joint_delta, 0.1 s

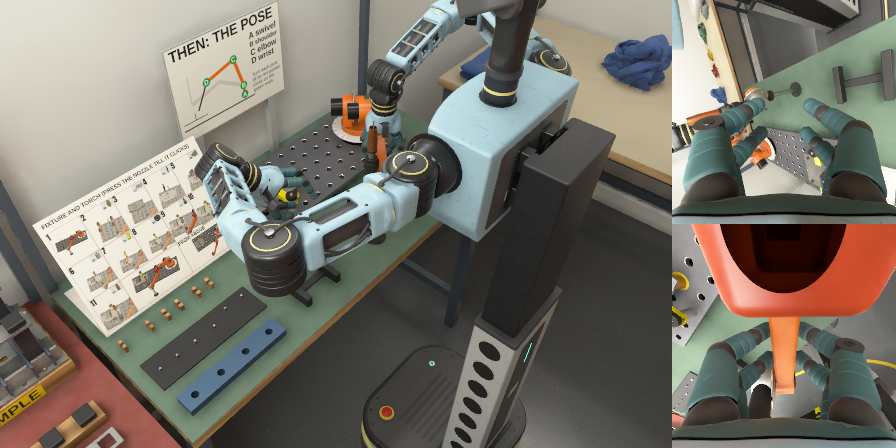R joints 108 27 -111 121 -83 72 45, 352 -49 1071, 1 -1 -100, -71 -70 0, 19, tips 18 -17 131, 19 18 131, -19 18 131, -19 -17 130. L joints 91 86 -98 112 136 -84 -91, 333 250 1130, -31 -67 -67, 23 63 -74, 38, tips 18 27 131, 19 -27 131, -19 -27 131, -19 27 131. Torso joints 829. Base. Camera -360 886 1987, 48 -52 -70, -74 -68 -1

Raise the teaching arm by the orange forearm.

R502487513459518511503485t500525488i500463477m500463478r500535479 L499497499497500501500501t500500500i500500500m500500500r500499500
